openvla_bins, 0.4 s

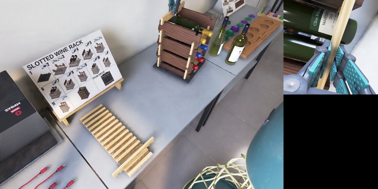R 189 -502 1099, 0 64 77, -81 -46 38, 11. Base. Camera 1708, 0 -63 -77

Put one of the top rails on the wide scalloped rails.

128 133 134 128 128 128 0 128 128 128
